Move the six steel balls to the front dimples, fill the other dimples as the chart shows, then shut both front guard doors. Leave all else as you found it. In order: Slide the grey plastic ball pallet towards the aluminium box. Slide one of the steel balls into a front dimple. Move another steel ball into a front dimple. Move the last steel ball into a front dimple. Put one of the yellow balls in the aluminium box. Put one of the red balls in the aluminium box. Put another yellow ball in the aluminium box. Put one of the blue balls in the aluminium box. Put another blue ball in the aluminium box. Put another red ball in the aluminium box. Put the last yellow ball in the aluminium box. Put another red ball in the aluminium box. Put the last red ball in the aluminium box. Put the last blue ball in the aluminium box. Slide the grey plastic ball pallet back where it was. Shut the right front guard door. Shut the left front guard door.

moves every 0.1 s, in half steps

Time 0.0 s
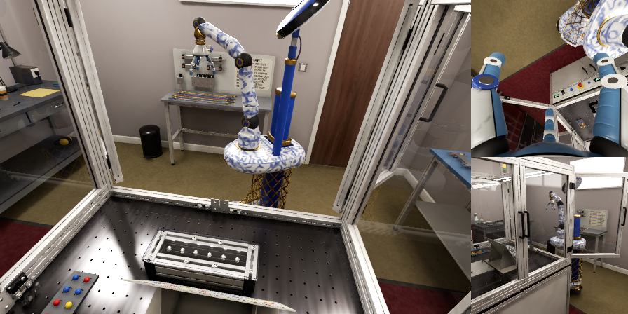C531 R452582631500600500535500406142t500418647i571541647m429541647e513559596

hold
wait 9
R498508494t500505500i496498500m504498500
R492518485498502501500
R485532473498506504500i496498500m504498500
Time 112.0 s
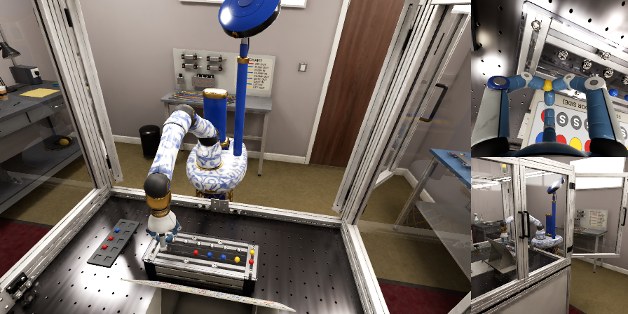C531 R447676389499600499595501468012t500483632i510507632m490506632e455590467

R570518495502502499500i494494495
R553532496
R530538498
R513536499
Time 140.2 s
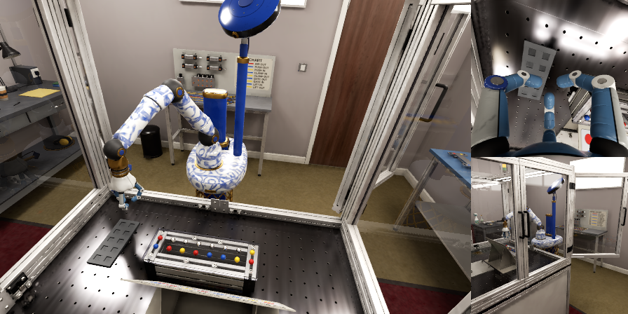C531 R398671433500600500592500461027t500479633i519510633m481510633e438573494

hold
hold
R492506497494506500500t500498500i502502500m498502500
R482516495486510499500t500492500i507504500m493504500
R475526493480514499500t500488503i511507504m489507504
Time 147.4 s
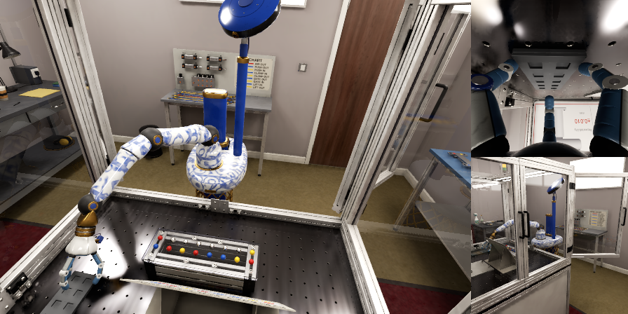C531 R373698368490578439579469448091t500437646i549532646m465520646e418618470

Rt500498500i503501500m497502501
R500496500t500495500i505502500m493504500
R501488502t500492500i510504500m483510501
R501476502t500490500i513505500m476514500
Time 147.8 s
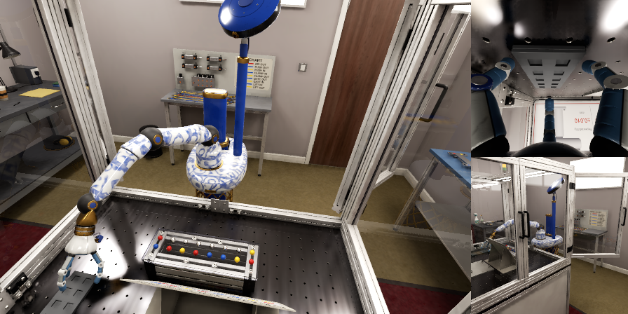C531 R373697367490578439579469448110t500430646i556535647m454526647e418617470

R500456503t500491500i511504500m479512500
R499434508t500496500i505501500
R504424526t500501500
R509426540t500503500
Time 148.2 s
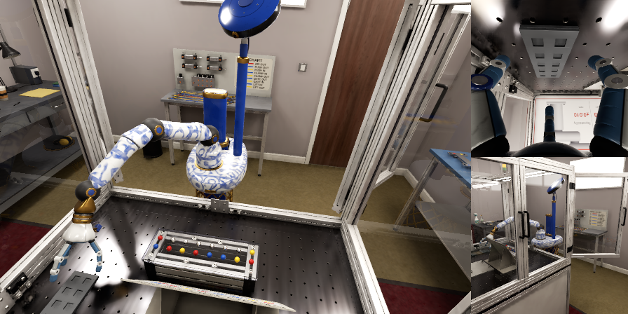C531 R373683371490578438579469448131t500426646i564537647m438536647e419608473

R509446553
R510470560
R508488549
R506498532
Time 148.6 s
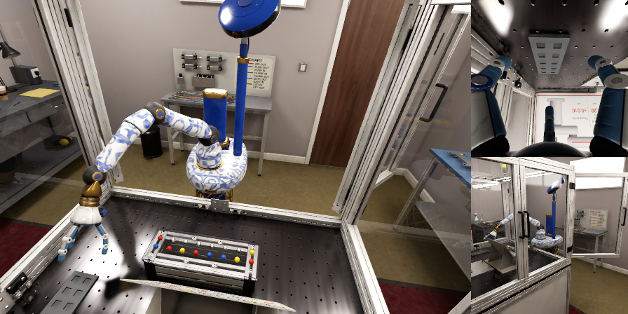C531 R375677382490578438579469448130t500427646i564537647m437536647e419595483

R503502516
hold
hold
hold
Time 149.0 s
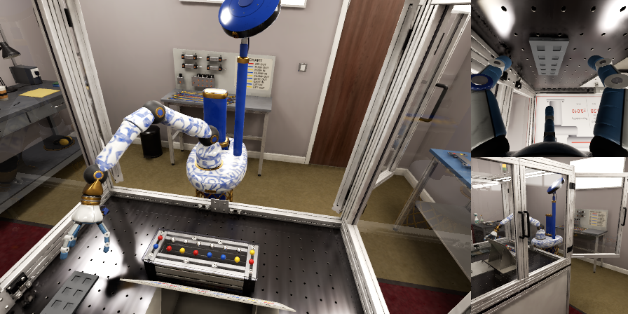C531 R375678383490578439579469448130t500427646i564537647m437536647e419594485

hold
hold
R501494510t500506500i495497500m504498499
R503484524500502497500t500511500i490494500m509495499
R507468547500502494500t500511500i490494500m509495500
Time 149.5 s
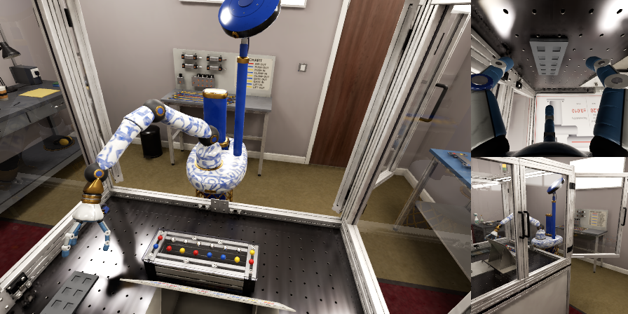C531 R376676385490578439579468447119t500432646i559534647m442534647e419592486

R510454569503502492500t500508500i490494500m510494500e517446549
R514440592504504489500t500505500i490494500m511494500
R518430606505504488500t500504500i489494500m510494500
R519424616505504485500t500506500i490494500m510494500
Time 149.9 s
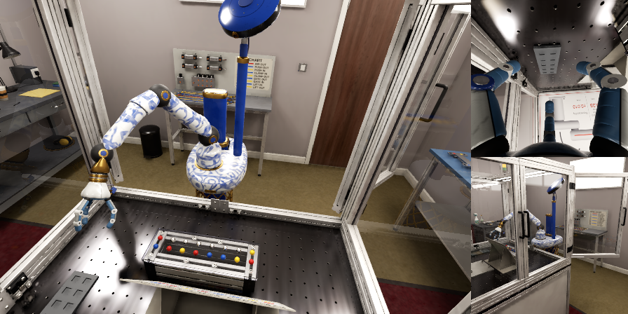C531 R379665403494580440575464444094t500441646i547527647m454527646e424578501

R518424617505504485500t500507500i490494497m511494497
R518424617505504485500t500509500i490494493m510494493
R519424619505504485500t500509500i490494490m510494490
R519424619505502485500t500509499i489494489m511494489
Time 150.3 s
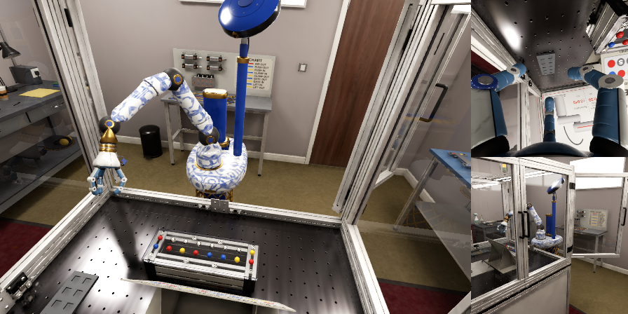C531 R383649428499582442568459440068t500451646i533519640m467519640e436566518

R519424619505502485500t500511493i490494492m510494492
R518424617505504485500t500512489i490495496m509495496
R519424619505504485500t500512488i492495499m508495499
R519426619507502483500t500511493i495497500m505497500
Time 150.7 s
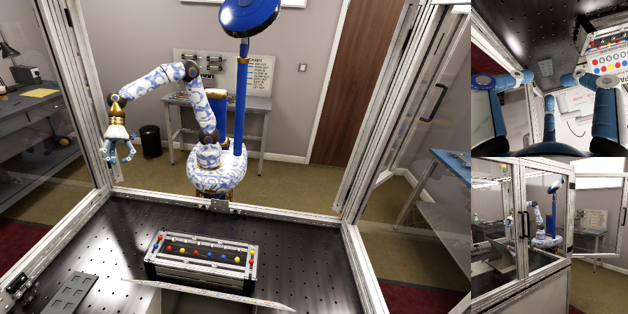C531 R387633453505583444562454436040t500466636i522513633m478512633e452559526

R519424619507502483500t500508497i497498500m503498500
R518424617505504485500t500506499
R518426615505504485500t500505500
R514436602505502485500t500505500
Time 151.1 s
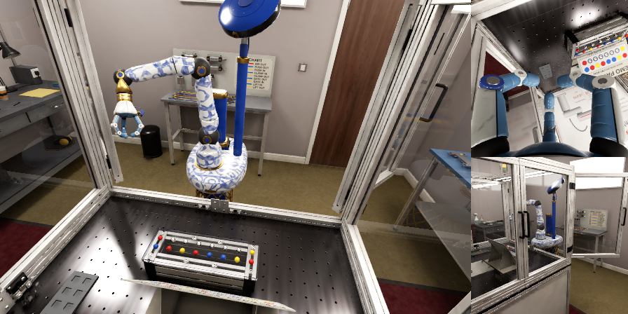C531 R391617478511584447555450433030t500475633i519511633m481511633e463557529

R511448583505502488500
R507464557502500490500
R506478534502500493500
R502490517
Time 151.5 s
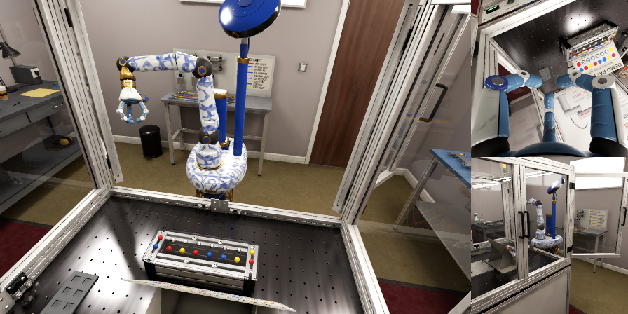C531 R393609491516584448551448431027t500478633i519511633m481511633e464557530

hold
hold
hold
hold
B497498500
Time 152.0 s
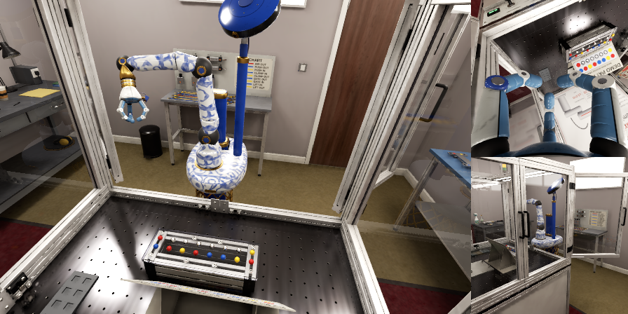C531 R394608491516584448550448431027t500478633i519511633m481511633e464557530

B492496500
B488493499
B485491499
B481490499
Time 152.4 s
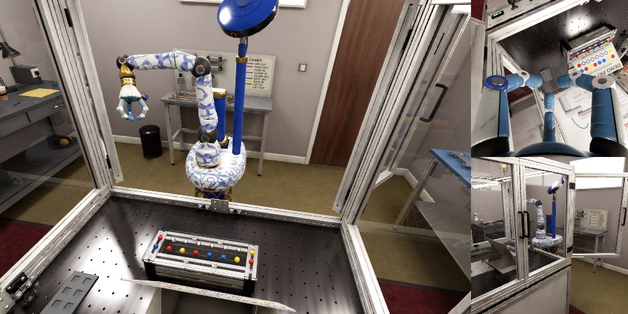C531 R391608496516584448550448431027t500478633i519511633m481511633e462557535

B477488498
B473485498
B470483498
B466482497
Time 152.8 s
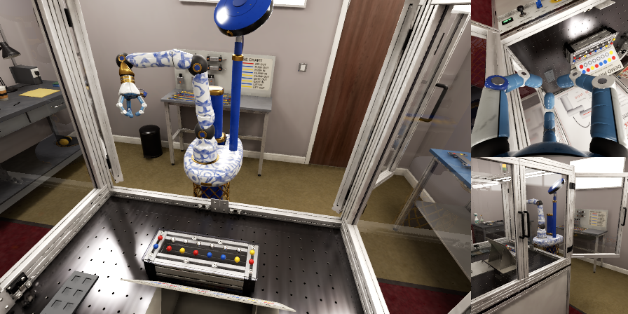C531 R386609508516584448550448431027t500478633i519511633m481511633e457557547

B464480497
B461479497
B458477497
B456476497
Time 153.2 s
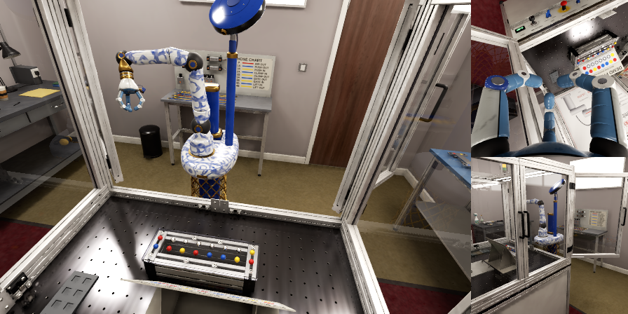C531 R378609526516584448549448430027t500478633i519511633m481511633e449557564

B454475497
B452474496
B451473496
B450473496
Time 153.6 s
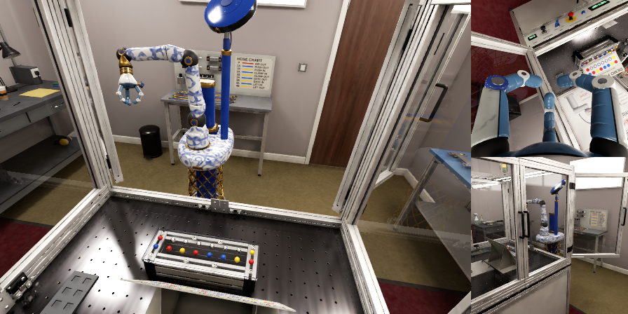C531 R369608548515584448549448430027t500478633i519511633m481511633e440557585

B449473496
B449472496
B448472496
B449472496
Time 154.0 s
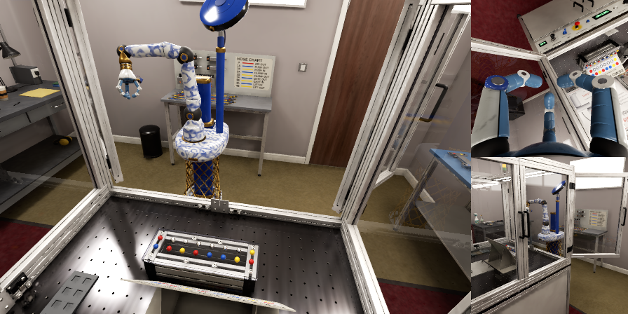C531 R359609572514584448548448429027t500478633i519511633m481511633e431557608

B449472497
B450473497
B451474496
B453474496
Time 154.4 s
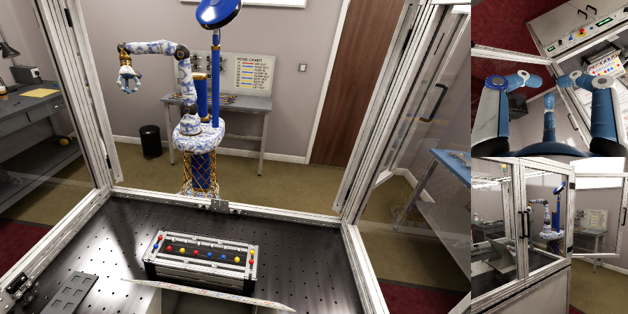C531 R350608596514584447547448429027t500478633i519511633m481511633e422557631

B455475497
B457476497
B459478497
B461479497
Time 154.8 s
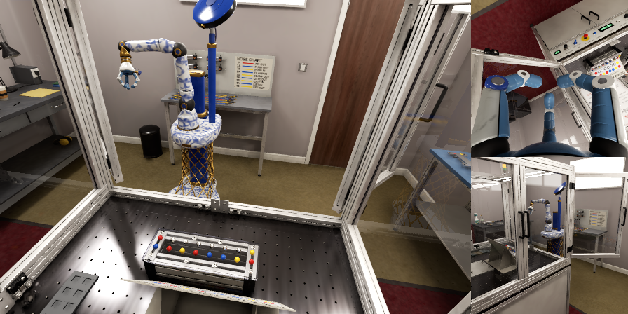C531 R342608616513584447546448428027t500478633i519511633m481511633e415557651

B464481497
B467482497
B471484498
B475486498
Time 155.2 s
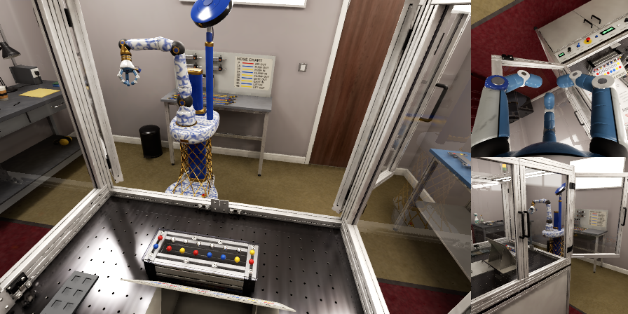C531 R336608632513584447546448428027t500478633i519511633m481511633e409557666

B478488498
B482490499
B486492499
B490494499
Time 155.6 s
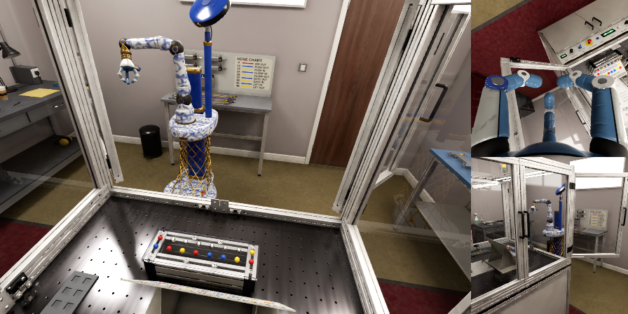C531 R333608641513584447545448428027t500478633i519511633m481511633e406557674

B493497500
hold
hold
hold
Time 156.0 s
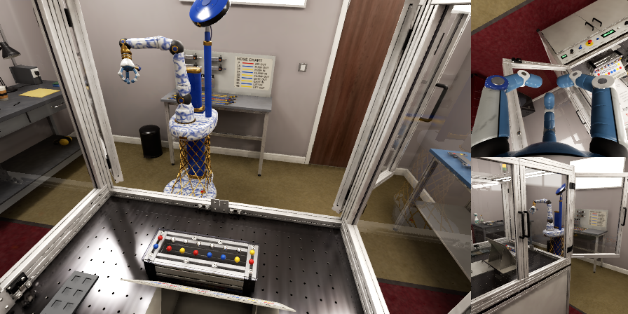C531 R332608643513584447545448428027t500478633i519511633m481511633e406557676

hold
hold
hold
hold
hold
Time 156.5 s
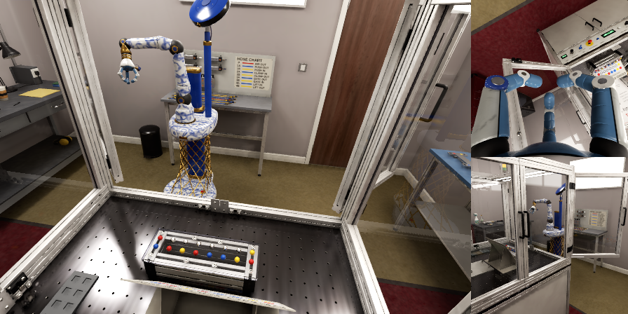C531 R332608643513584447545448428027t500478633i519511633m481511633e406557676

R489504499497500500500t500503500i497498500m503498500
R473508500494500502500t500504500i495498500m505498500
R449516499490502504500t500504500i495497500m505498500
R426524498484502506500t500504500i495497500m505498500
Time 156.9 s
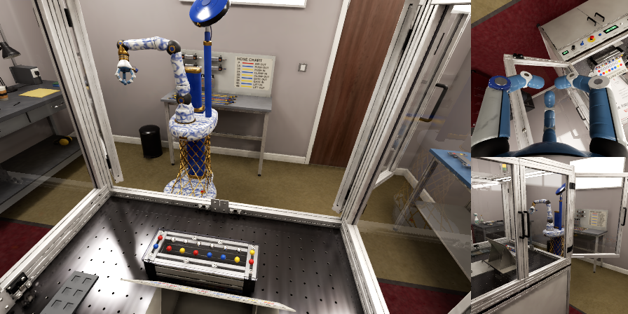C531 R325611642511581443546445431018t500482633i514508633m486509633e401558677

R401532493477502507500t500504500i495497500m505497500
R384538489474504510500t500504500i495497500m504497500
R374540483471506509500t500505500i495497500m505497500
R373540476470506511500t500505500i495497500m505497500
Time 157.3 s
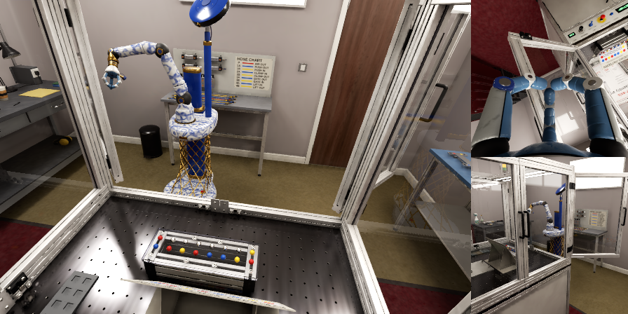C531 R300618639506569428548435441006t500488633i509505633m491505633e380564682

R375540466471504512500t500505500i495497500m505497500
R377538456471506512500t500505499i495497499m505497499
R379538446468506512500t500505499m504498499
R384536437468506512500t500502498i496498497m504498497
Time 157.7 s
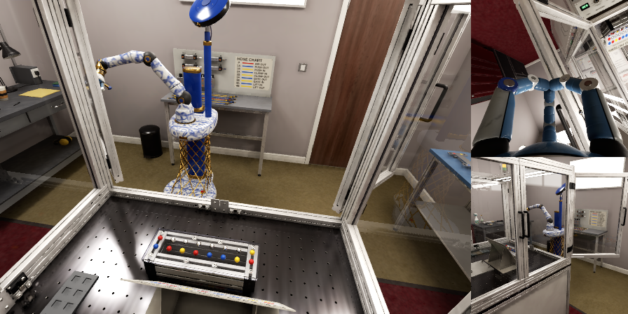C531 R274626629500553415552428455000t500492634i506503634m493504634e357578685

R392534425468506512500t500503498i495497497m505497497
R400530412470506511500i495497496m505497496
R412526399471506509500
R427522389475506508500
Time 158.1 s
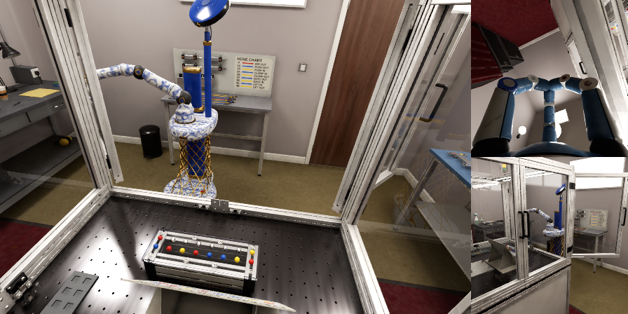C531 R254631610495535406556423468000t500492633i506503634m493503634e339600680

R451514386
R472510392
R492504409497504503500
R505500427
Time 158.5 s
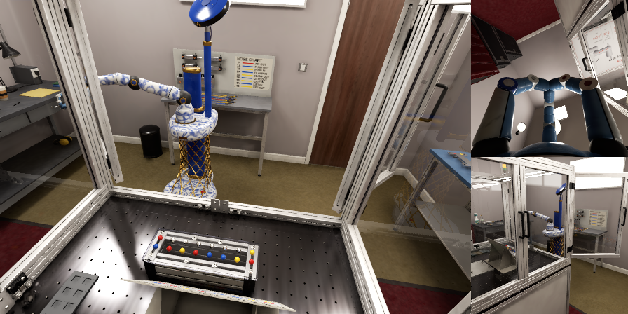C531 R249633589493531405557423471000t500492633i506503634m493503634e333614667

R513496451
R513498473
R508498488
hold
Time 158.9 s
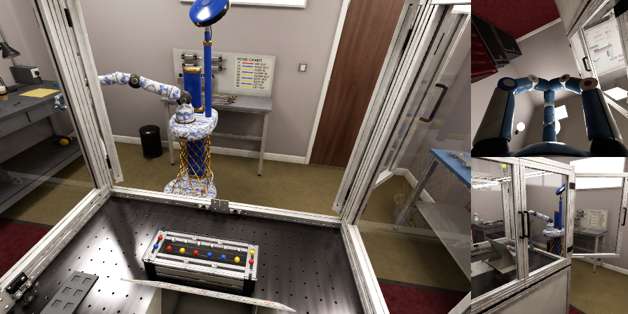C531 R251633584493531405557423471000t500492633i506503634m493503634e334611665

hold
hold
R505500503i495498497
R512500508500498497500
R520498514502496496500
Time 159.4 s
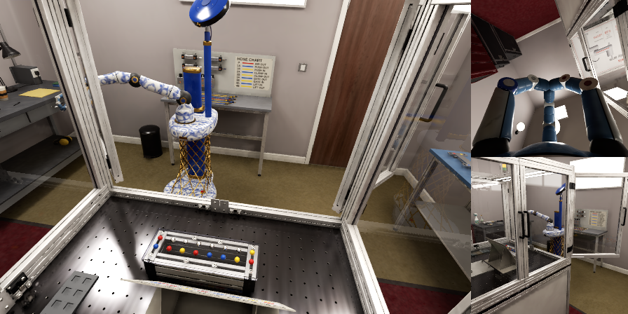C531 R253633584493531405556423471000t500492633i506503634m493503634e335609666

R528500520503494495500
R541500528503492495500i495499497
R553498536505490493500
R564498543506488489500t500502498
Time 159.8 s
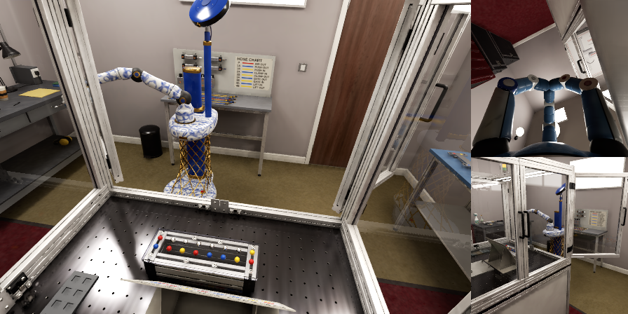C531 R261634590499533406555421472000t500492633i506503634m493503634e339600671

R576498548509484486500
R590498551512480484500
R600500553514476483500
R611500554515474481500
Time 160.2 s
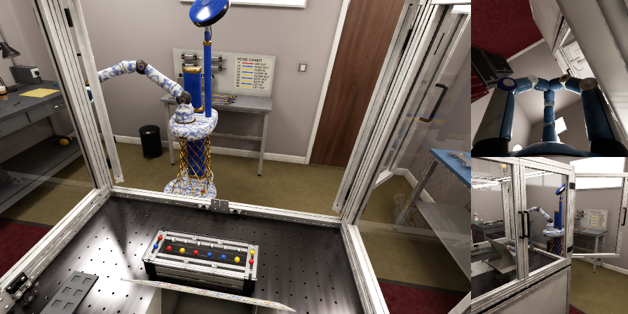C531 R279634601514539409549417472000t500492633i506503634m493503634e346589677

R620502555518472481500
R625500552518470484500
R627500548517468486500
R629502541515468490500
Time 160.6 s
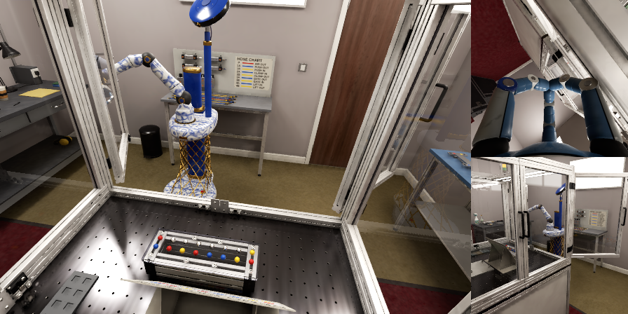C531 R306634612536546419545415472000t500492633i506503634m493503634e358577680

R629502536513468491500
R633502530512466492500
R633502527510466494500
R633502522510466494500
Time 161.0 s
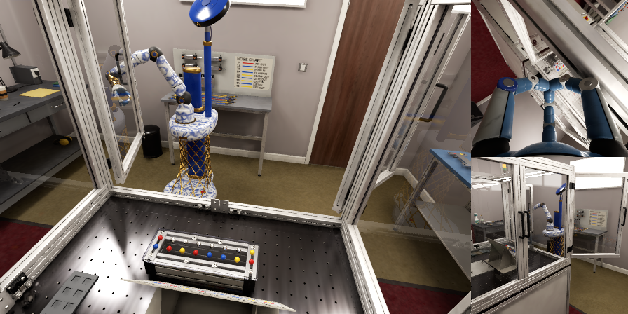C531 R334635619554550432547415475000t500492633i506503634m493503634e371568680

R635502518510464494500
R637504511510464496500
R634504505509464498500
R636504498509466498500
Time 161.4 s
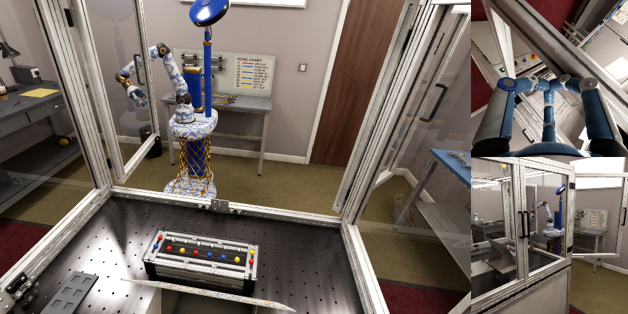C531 R363636622569552450550415481000t500491633i506503634m493503634e385561676

R635502491507470499500
R634502484504474499500
R635504478504478499500
R632504469502482499500m505498497
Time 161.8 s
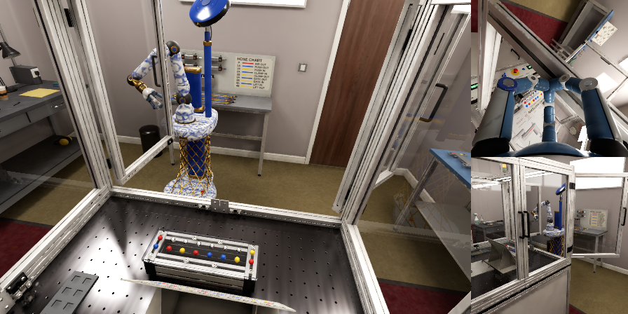C531 R392637619578553466552416487000t500492633i506503634m493503634e402558673

R632502462497486500500
R631502455496486501500
R630502448494486502500e565502499
R626502440493486501500e547504499
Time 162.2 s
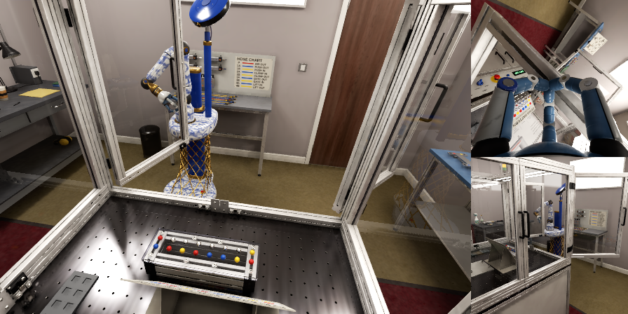C531 R420638610580554474554416495000t500492633i506503634m493503634e418557672

R621502434490488501500e523502499
R616500426487488501500e493500495
R612500418489490502500
R607500409489494502500
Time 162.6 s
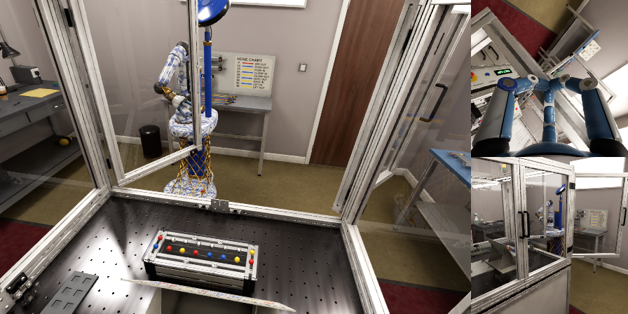C531 R445639595582554479556417505000t500492633i506503634m493503634e416557670

R599496403489496502500
R592494396489502499500
R585494388489506499500
R582494384489512502500
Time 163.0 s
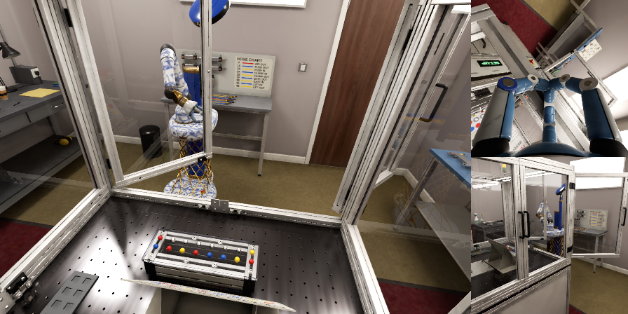C531 R464639574582553477556418512000t500492633i506503634m493503634e395562655

R576496380489518502500
R569496379487522501500
R561496375487524501500
R553496372487528503500
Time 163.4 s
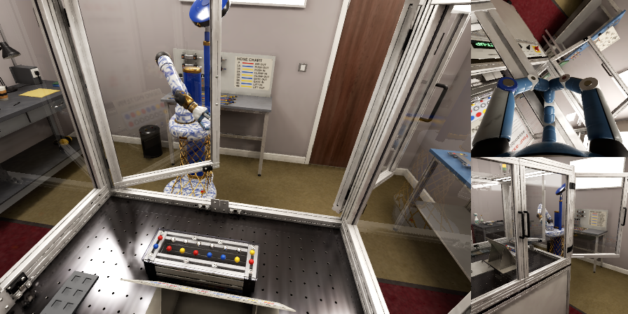C531 R479639549577552464559420511000t500492633i507503634m493503634e395570635

R548496370489530502500
R540496369489530502500
R533498368489528502500
R525498374486530499500
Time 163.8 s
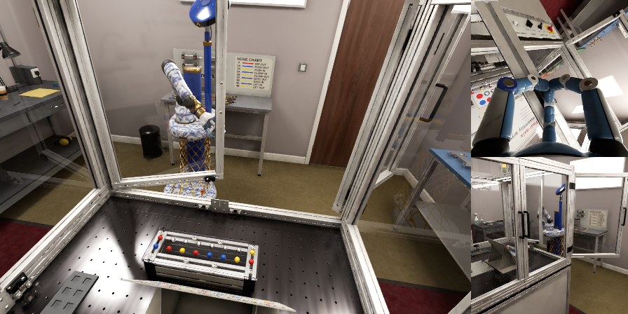C531 R487639522568551447563422506000t500492633i507503634m494503634e407579621

R519498382486530496500
R510498390483530493500
R507500398481530493500
R500500409481530493500
